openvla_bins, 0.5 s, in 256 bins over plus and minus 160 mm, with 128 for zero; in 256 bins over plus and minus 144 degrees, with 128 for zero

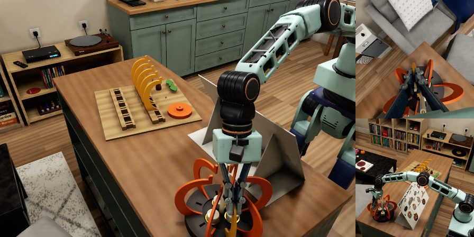R 132 204 654, 2 96 28, -100 4 -6, 5. Base. Camera 716, 0 -82 -58

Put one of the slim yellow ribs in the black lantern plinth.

128 133 131 128 128 128 0 128 128 128
